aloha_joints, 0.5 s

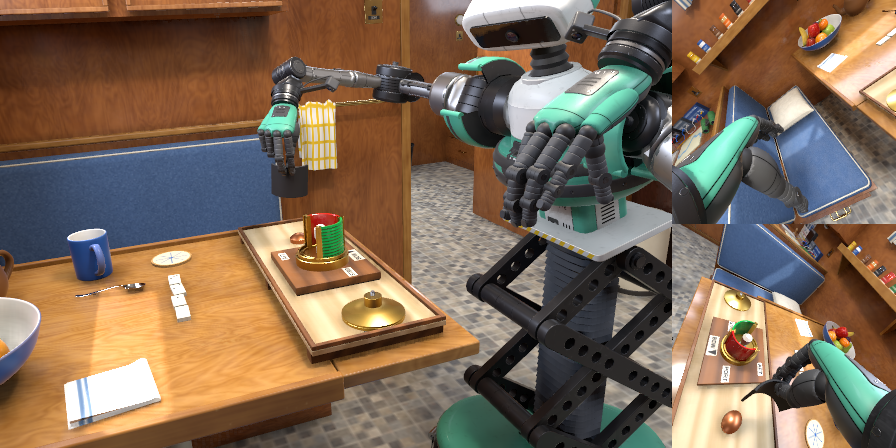R joints 129 78 -104 103 120 -66 -38, 515 -288 213, 3 2 -100, 51 86 4, 0, tips 14 39 124, 24 51 126, 6 54 125, -10 42 56, -22 42 51. L joints 28 67 35 124 77 -109 20, 410 400 300, 0 0 -100, -100 0 0, 96, tips 15 12 123, 21 -106 124, 4 -106 125, -13 -107 122, -28 -104 102. Torso joints 155. Base. Camera 807 832 471, -31 -89 -32, -94 35 -5
[0.481, 1.168, 0.611, 2.165, 1.347, -1.909, 0.356, 1.00, 0.015, 0.012, 0.123, 0.021, -0.106, 0.124, 0.004, -0.106, 0.125, -0.013, -0.107, 0.122, -0.028, -0.104, 0.102, 2.247, 1.359, -1.822, 1.797, 2.088, -1.153, -0.661, 0.00, 0.014, 0.039, 0.124, 0.024, 0.051, 0.126, 0.006, 0.054, 0.125, -0.010, 0.042, 0.056, -0.022, 0.042, 0.051, 0.155, 0.000, 0.000, 0.000]

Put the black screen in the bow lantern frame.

[0.478, 1.166, 0.611, 2.165, 1.344, -1.908, 0.355, 1.00, 0.015, 0.012, 0.123, 0.021, -0.106, 0.124, 0.004, -0.106, 0.125, -0.013, -0.107, 0.122, -0.028, -0.104, 0.102, 2.362, 1.236, -1.923, 2.150, 1.365, -1.033, 0.767, 0.00, 0.018, 0.056, 0.117, 0.021, 0.042, 0.122, 0.005, 0.047, 0.122, -0.010, 0.042, 0.057, -0.021, 0.042, 0.051, 0.156, 0.000, 0.000, 0.000]
